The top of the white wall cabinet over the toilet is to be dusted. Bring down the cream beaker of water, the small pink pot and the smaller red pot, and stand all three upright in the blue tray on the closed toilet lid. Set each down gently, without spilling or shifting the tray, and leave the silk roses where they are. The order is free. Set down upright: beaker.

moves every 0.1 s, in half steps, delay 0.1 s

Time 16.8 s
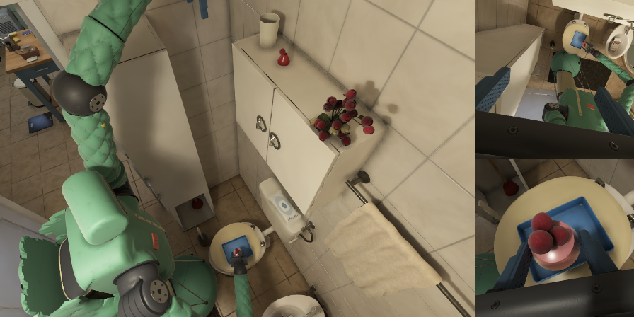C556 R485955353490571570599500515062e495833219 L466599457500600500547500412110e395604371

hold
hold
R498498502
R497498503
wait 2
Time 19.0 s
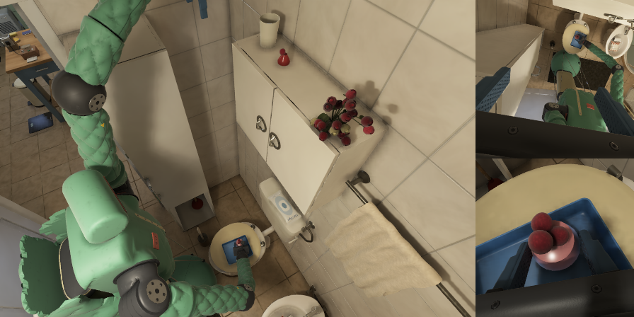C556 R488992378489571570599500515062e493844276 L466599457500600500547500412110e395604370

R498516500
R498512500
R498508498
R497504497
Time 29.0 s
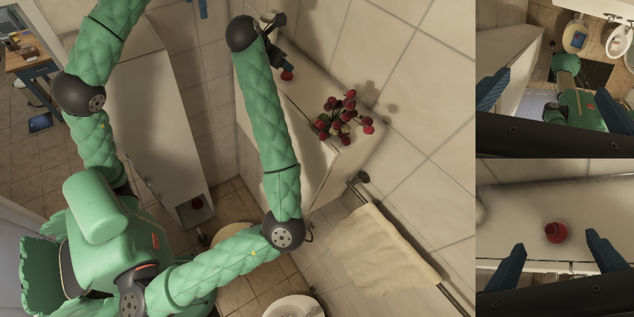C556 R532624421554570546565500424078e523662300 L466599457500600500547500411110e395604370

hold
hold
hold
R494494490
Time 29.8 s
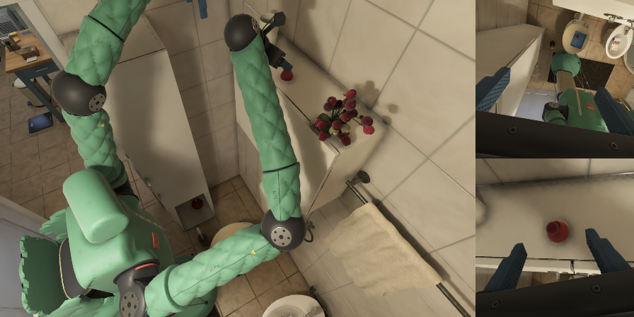C556 R531624421554571546565500424078e523662300 L466599457500600500547500412110e395604370

hold
R500504500
R504512501
R511526506
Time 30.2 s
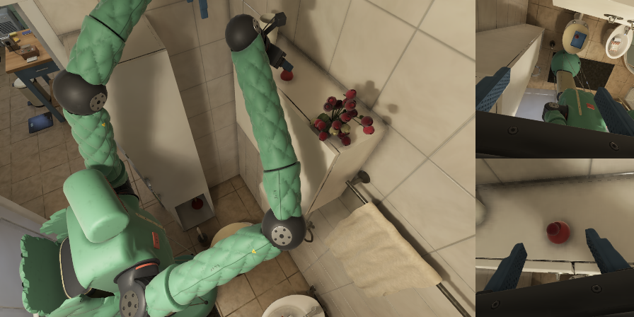C556 R532625422554571546565500424078e523662300 L466599458500600500547500412110e395604370

R518536512
R525546518
R526552520
R523546517
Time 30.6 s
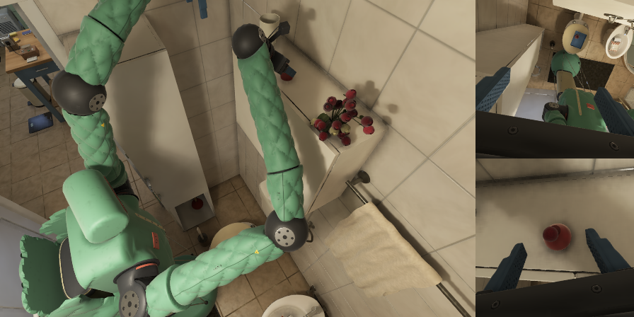C556 R537635426554571546564500424078e527669301 L466599458500600500547500412110e395604370

R515536514
R507524508
R502514502
R498504498
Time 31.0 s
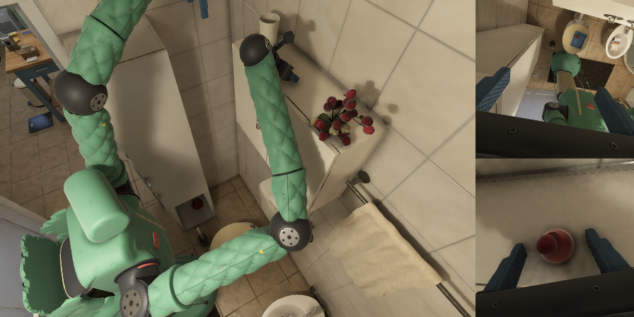C556 R540641429554571546565500424078e528672301 L466599458500600500547500412110e395604369

hold
hold
R500498498500500500460
R500500500500500500460
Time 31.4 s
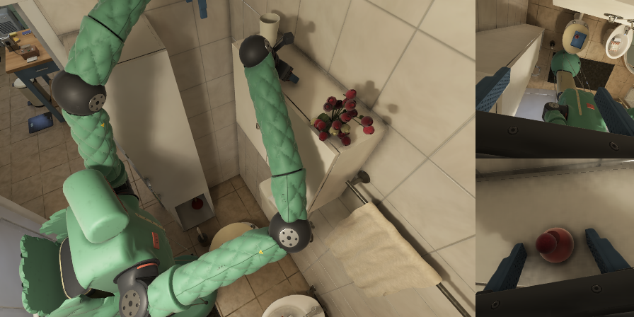C556 R540641429554571546565500424078e529672301 L466599458500600500547500412110e395604370

R498500498500500500460
R497498497500500500460
R495496497500500500460
R495496497500500500490
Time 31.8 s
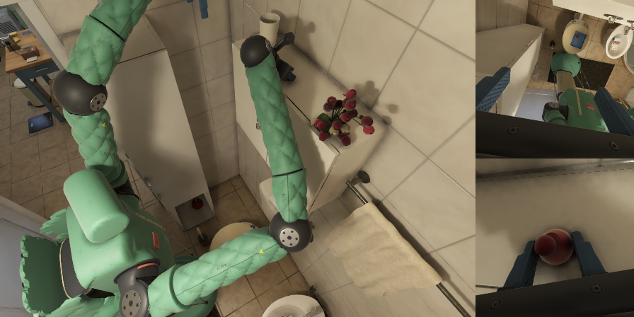C556 R540642429554571546565500424045e529672301 L466599458500600500547500412110e395604370

R497496497500500500490
R497496497500500500490
hold
hold
R499498496
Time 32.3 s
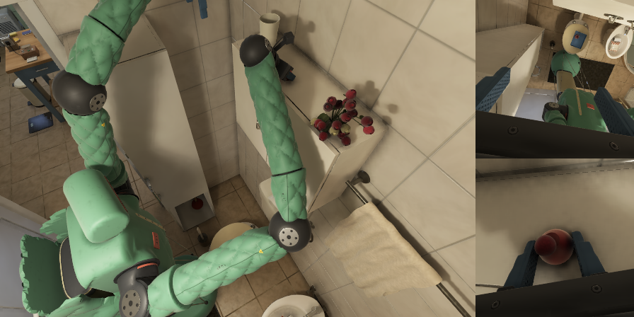C556 R540642429554571546565500424045e528672301 L466599458500600500547500412110e395604370

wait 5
R498498498
hold
R498498500
hold
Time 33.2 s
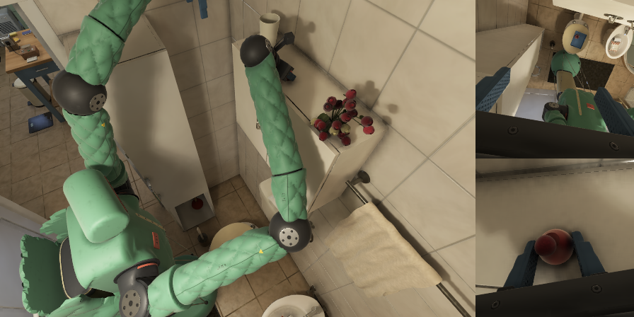C556 R540642429554571546565500424045e528672301 L466599458500600500547500412110e395604370

R498498498
hold
R499492496
R497484495
R493468494
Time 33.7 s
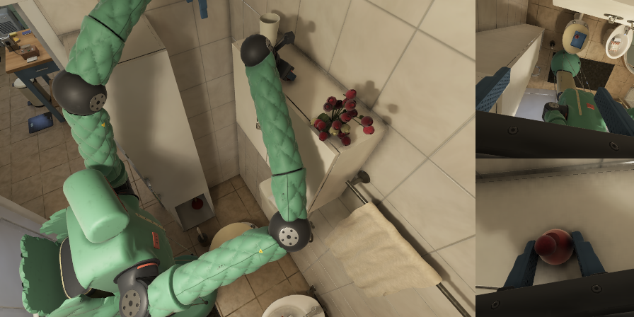C556 R541641429554571545565500424045e528672301 L466599458500600500547500412110e395604370

R490458492
R479456483
R473466476
R474476478
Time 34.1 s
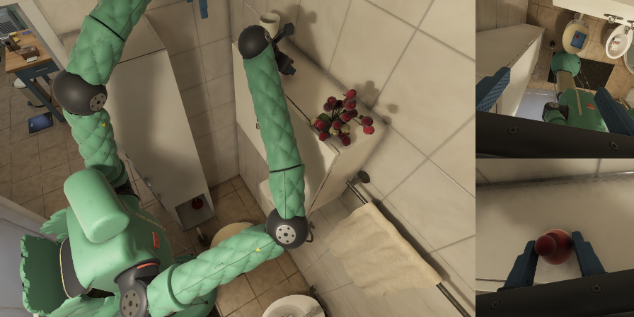C556 R537633427554571546565500424045e526667301 L466599458500600500547500411110e395604369

R485486483
hold
R499498496
hold
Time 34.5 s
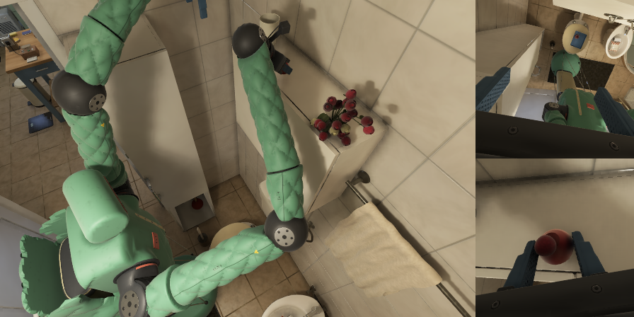C556 R536632425554571546565500424045e525666301 L466599458500600500547500412110e395604370

hold
R491496496500496498500
R483496492502494498500
R473496490504488499500
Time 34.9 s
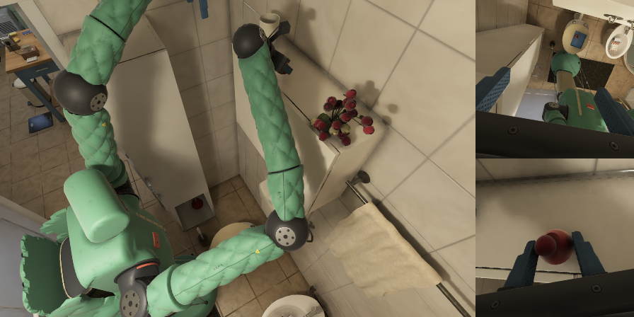C556 R535632425554570546566500425045e525667300 L466599458500600500547500411110e395604370

R463496490507482497500
R451496489509474496500
R443498488511470494500
R439498487513466495500
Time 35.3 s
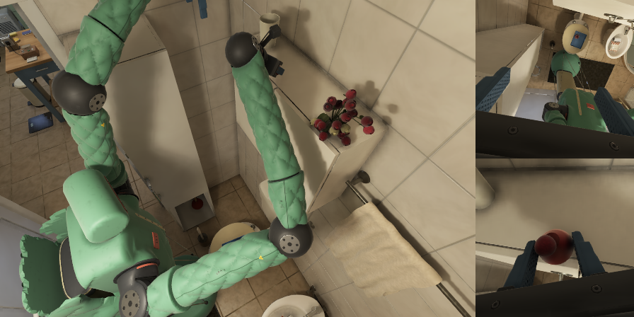C556 R526632424547566559578502437045e529671296 L466599458500600500547500412110e395604370

R434496486513464495500
R430498485513462495500
R428500484513462495500
R428508484513462495500
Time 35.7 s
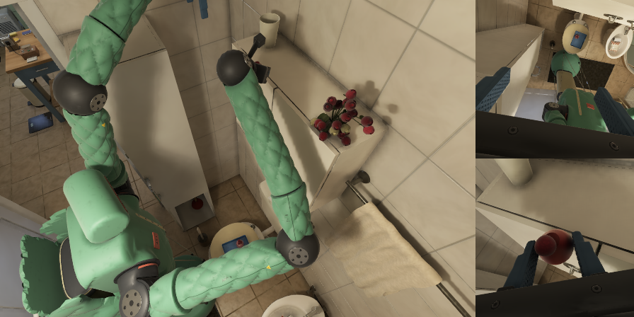C556 R512632421532557576591503459045e534679292 L466599458500600500547500412110e395604370

R426516482516462493500
R430530481515464495500
R433546477513464495500
R441572477513468495500
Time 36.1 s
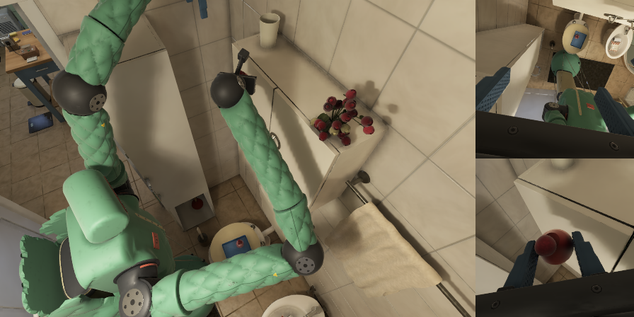C556 R498638418513548587599501484045e540692289 L466599458500600500547500412110e395604370

R456592474511474496500
R476608477507484497500e532616474
R492610480504492499500
R498612483
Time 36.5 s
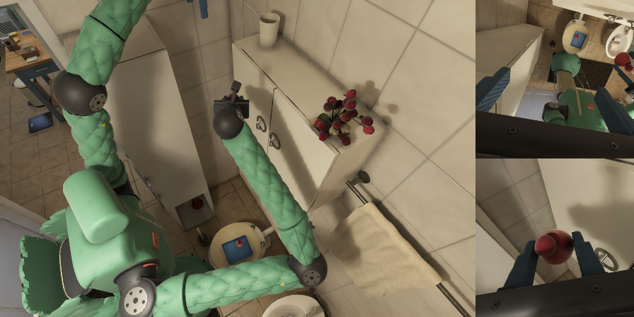C556 R493659413503542591600500497045e546712283 L466599458500600500547500412110e395604370

R500612482502500500500
R502612482
R502614482502500500500
R501614484
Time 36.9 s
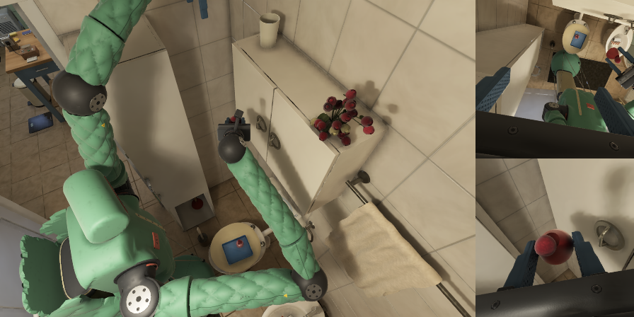C556 R494683409503540591600500497045e549730274 L466599457500600500547500412110e395604369

R503614484
R503610486502500500500
R503614488e494592450
R500614490e490586451
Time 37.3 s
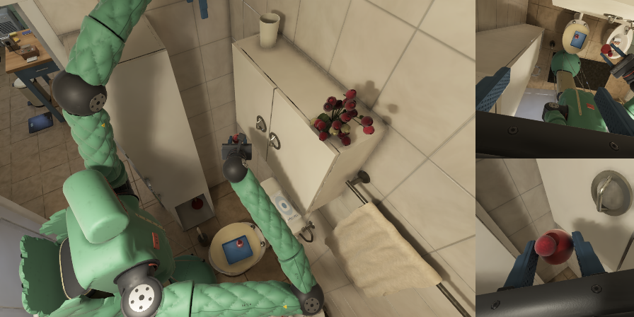C556 R495707406503539592600500497045e549749265 L466599457500600500547500411110e395604370

R498612489
R498612489
R498616489
R500610492502500498500e476586452
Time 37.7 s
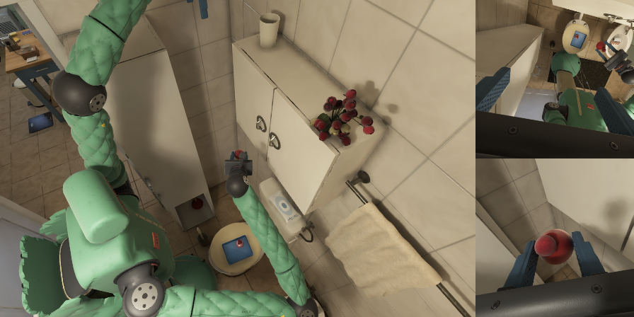C556 R496730404503539592600500497045e545766256 L466599457500600500547500412110e395604369

R499612494e474582449
R499616496e471578453
R499614496e468576456
R497616497e466574458
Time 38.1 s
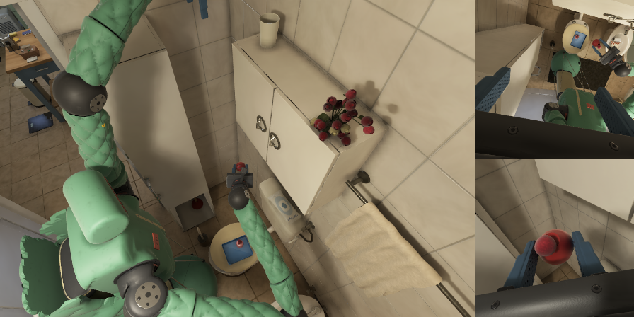C556 R497754403503538592600500497045e539782246 L466599457500600500547500412110e395604370

R497614497500500500500e464570459
R496612499e461568461
R496614499e461566463
R496614499e461562465
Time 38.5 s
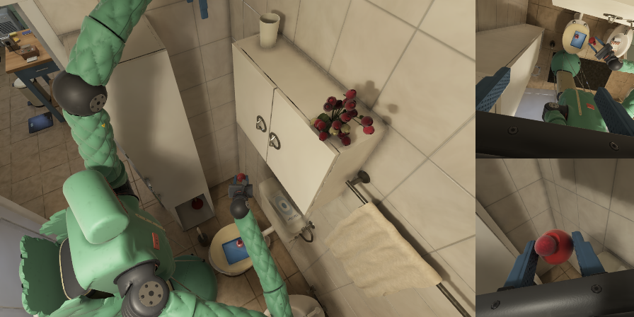C556 R496776402503538592600500497045e533793240 L466599457500600500547500412110e395604370

R496612499e462554467
R496610499e464548470
R495616497e462546469
R493612492498498500500
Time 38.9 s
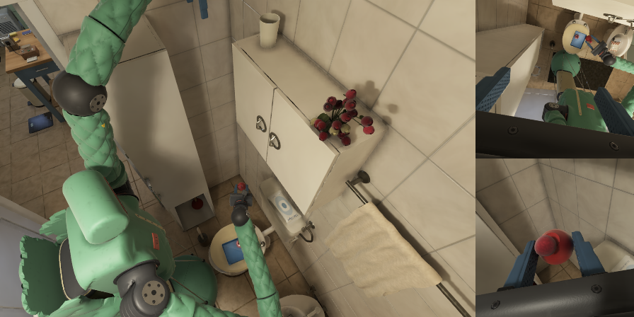C556 R496799402503538592600500497045e525806233 L466599457500600500547500412110e395604370

R494614490496498499500
R493614486496498499500e469532473
R493614484496498499500e473526476
R492612482494498499500e462536476
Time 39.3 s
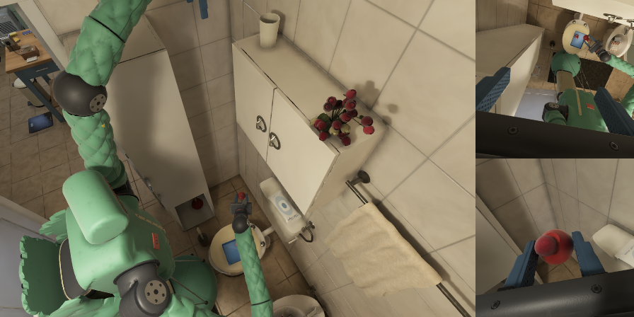C556 R495827399501540592600500499045e515816225 L466599457500600500547500412110e395604370

R492612482494498501500e454542478
R491614478492498500500e458538479
R489610475492498498500e456536478
R488614471492496498500e461528479
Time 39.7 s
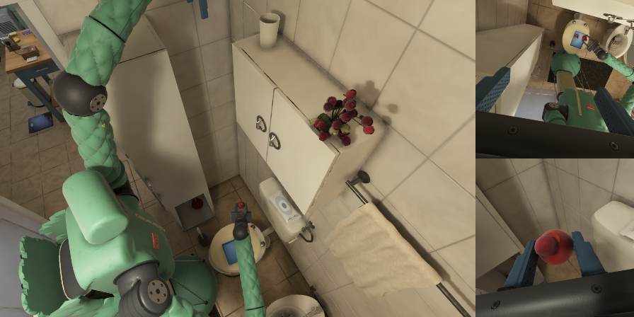C556 R494847395500544590600500500045e507823221 L466599457500600500547500412110e395604370

R488612469492496500500e475516482
R489610467490496500500e490504488
R489608467488496497500e484510488
R486608462488496497500e478514489
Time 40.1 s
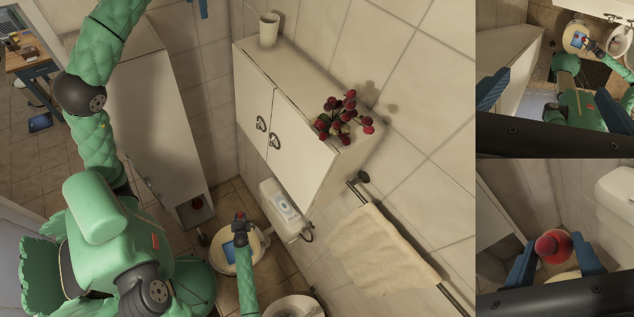C556 R492871388498550587600499503045e500827217 L466598457500600500547500412110e396604370

R484610460488496499500e484510490
R485608458488496499500
R486606458488494499500
R485610456486494499500
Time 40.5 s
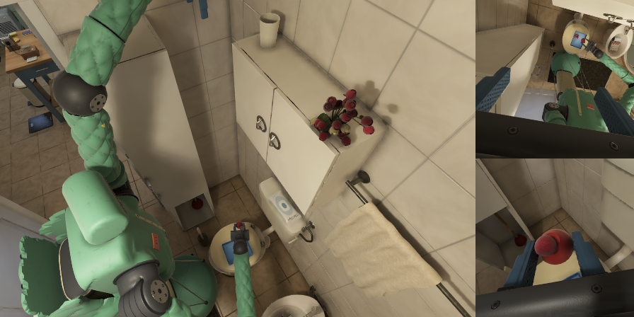C556 R489897379495557582600499507045e495830213 L466599457500600500547500412110e396604370

R485610456486494499500e510496510
R485608458486494499500e511498515
R486606458488496499500e512500519
R486608460488496499500
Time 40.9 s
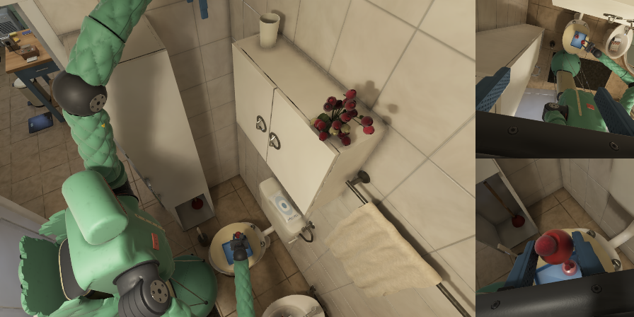C556 R487920370492565576599500511045e496830215 L466599457500600500547500411110e396604370

R488608463488496497500
R490608469490496498500
R491608474492496498500
R494606482
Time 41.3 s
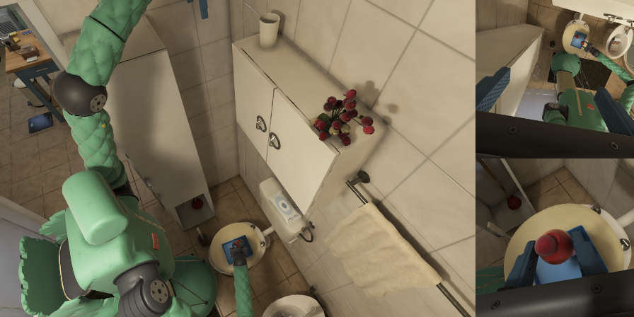C556 R485943363490570571599500514045e495834221 L466599457500600500547500412110e396604370

R495600487496500499500
R495584495
R498564498498500500500
R498544500
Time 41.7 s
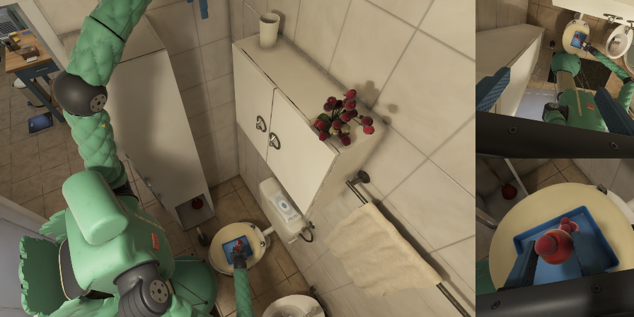C556 R484960362490571570599500514045e494837228 L466599457500600500547500412110e396604371

R498526500
hold
hold
hold
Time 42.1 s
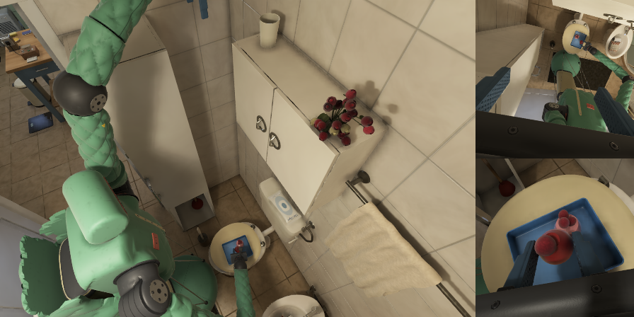C556 R485965361490571570599500514045e494839233 L466599457500600500547500411110e396604370

hold
R498498502
hold
R498502502
R496510501
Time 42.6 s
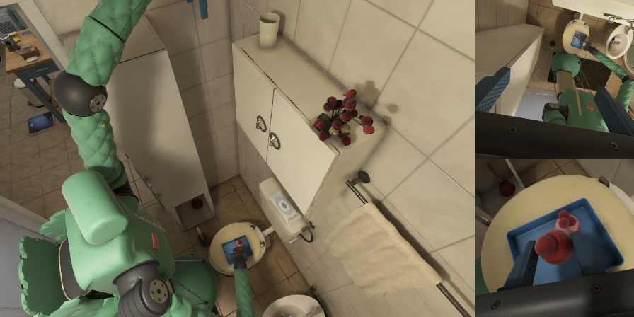C556 R485966361490571570599500514045e494839233 L466599457500600500547500412110e396604370

R496526501
R497544503
R498560502
R498570502
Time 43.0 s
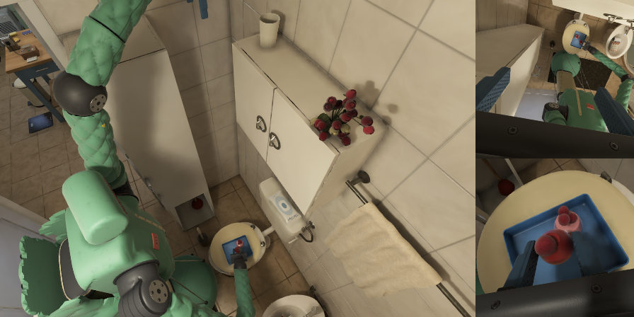C556 R484971362490571570599500514045e495840238 L466599457500600500547500412110e396604370

R498570500e498512584
R500564502e491514580
R500550500e490514567
R496540499e488512555
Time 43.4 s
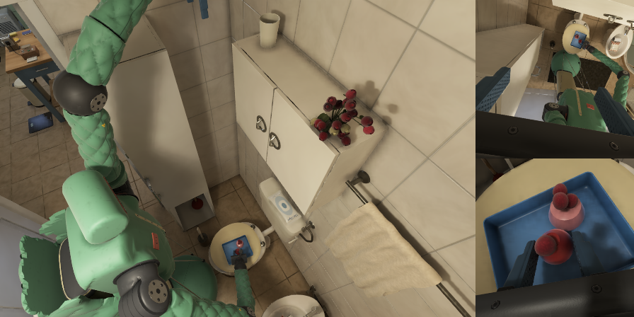C556 R485988362490571570599500514045e493844256 L466599457500600500547500411110e396604370

R497526497e491510541
R498518500e493508533
R498514500e493506531
R498512500e494504527
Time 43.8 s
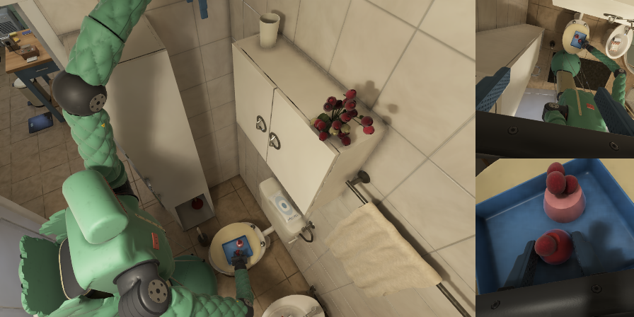C556 R484993362490571570599500514045e491846261 L466599457500600500547500412110e396604370

R498506500e495502522
Re499502516
hold
hold
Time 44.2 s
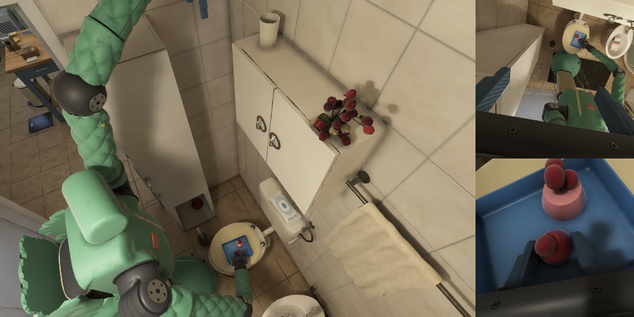C556 R485994362490571570599500514045e490846262 L466599457500600500547500412110e396604370

R496500499 L493498505
R496498499500500500515 L489498514
R496496499500500500510 L482498527
L474498537
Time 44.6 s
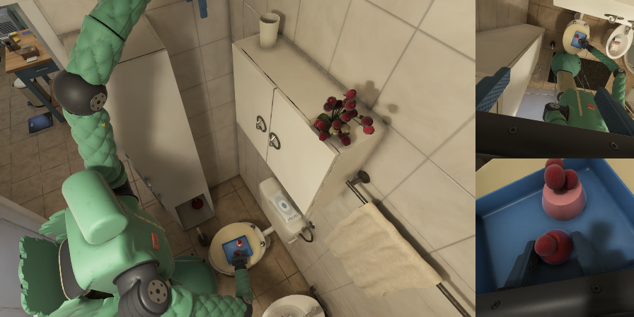C556 R484994362490570570599500514050e491846262 L465599460500600500547500412110e396604372

R498486500 L467500548
R498472500 L463500556
R498446500 L464498554
R496426499 L470498543
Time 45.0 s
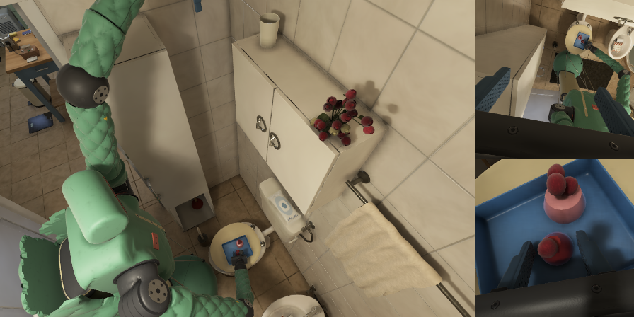C556 R484989362490571570599500514055e493844255 L459599471500600500547500411110e395604379

R498410500 L480498526e506506538
R499400504502500500504 L487498514
R503384513504502501500
R501376523508506500510 L496498499
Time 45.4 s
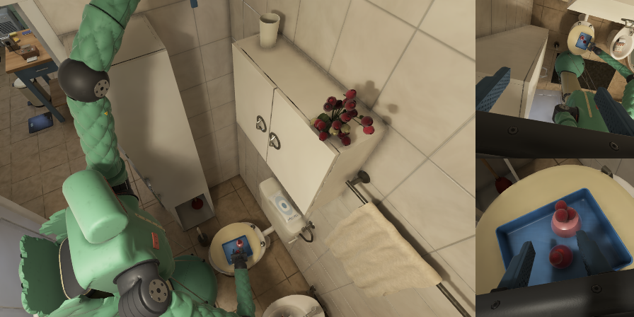C556 R485969363490571570599500514059e494840237 L457599475500600500547500412110e394604382

R505368534512508501500e481494428 L496498499
R506366540514510501506e482496443
R512360548515510499500e481498455
R509360545515510499506e474502460
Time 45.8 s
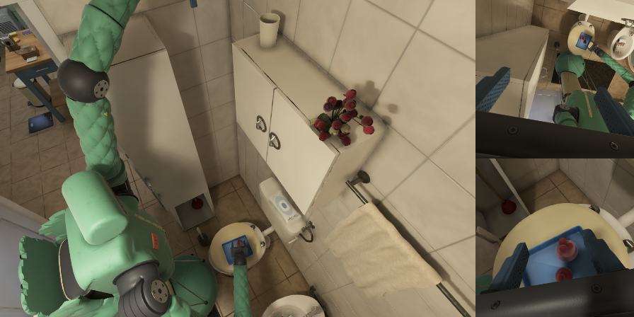C556 R487942370495565576600499507071e488840222 L457598475500600500547500412110e394604382

R510360547515510499500 L495500503
R509362545515510499506e458518477
R509360545515510499500
R509362543515510499506
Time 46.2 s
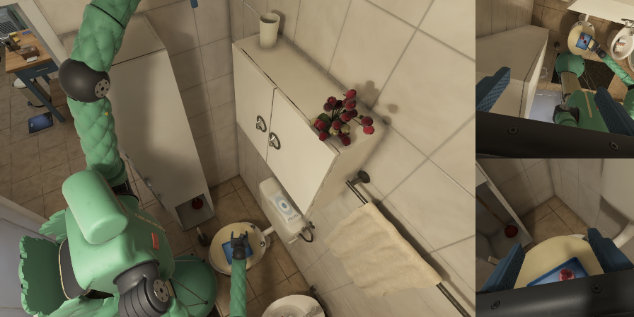C556 R490917378500558581600498501083e482841216 L457599475500600500547500411110e394604382

R511360545515512499500
R509362545514512501505e479516512
R509360545514510501500e475522519
R512364541515510499505e463530529
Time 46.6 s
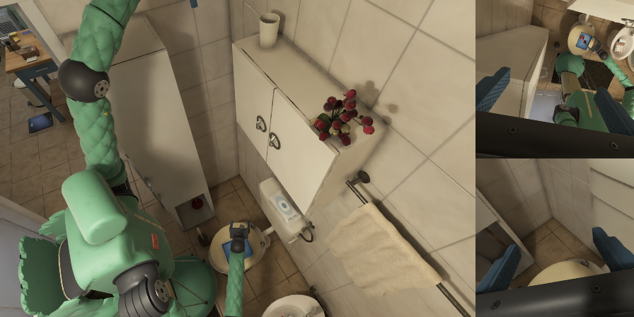C556 R493884388507549587600498492094e473846216 L457599475500600500547500412110e394604382

R508364537513510499500e466530534
R507362534511508498504
R505358532510508500500
R506358530510508500503e510512549
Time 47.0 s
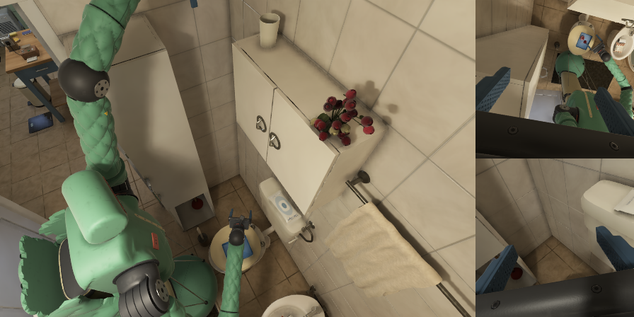C556 R495860394512543589599498487103e468851221 L457599475500600500547500412110e394604382

R507356526510506500500
R506360522508506500500
R504360519506504499500e532502562
R501360516504504499504e543494567
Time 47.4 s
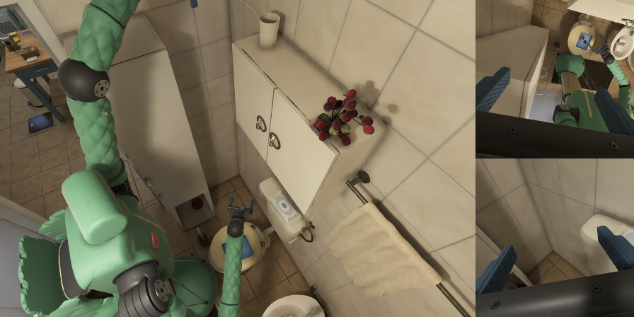C556 R497827400517537591598500482106e472853234 L457599475500600500547500411110e394604382

R503358513504504499500e553488569
R500358510504502499500e556484573
R501356506e563476577
R499358506502502500500e568468582
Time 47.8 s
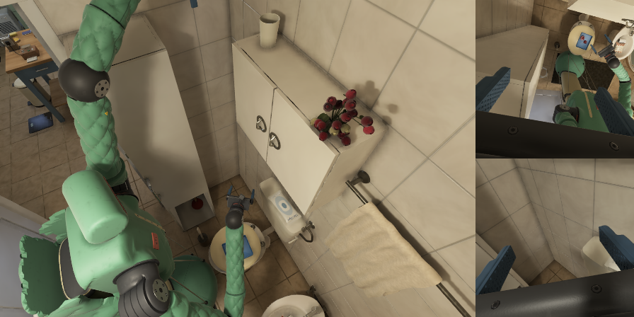C556 R497798402518535592598500480110e483850248 L457599475500600500547500412110e394604382

R497358503
R496358501
R495360503
R494358507502502498500
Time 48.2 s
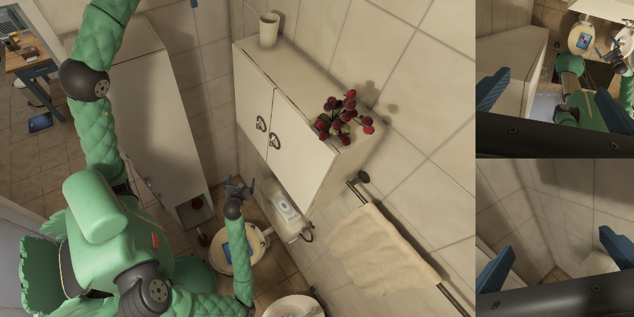C556 R497773403519535592598500479110e494844262 L457599475500600500547500412110e394604382

R494360511502504498500
R491356512502506498500
R490358516502506498500
R490358520502508498500
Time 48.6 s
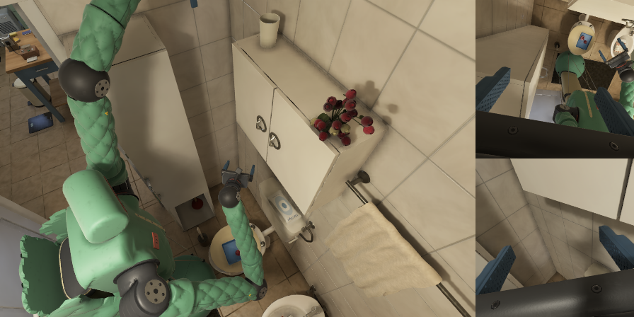C556 R496741406523533592597500476110e511825290 L457599475500600500547500411110e394604382

R488358526502508498500
R488360528502510498500
R485364530504512499500
R483360533505514497500e523384603
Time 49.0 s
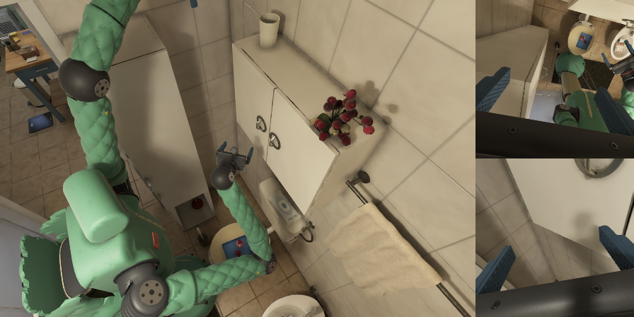C556 R494712413530531590595499469110e521800314 L457599476500600500547500411110e394604382

R482366537505514497500e512384597
R481364539505514497500e507378590
R483366541505516497500e501378580
R481368541507518497500
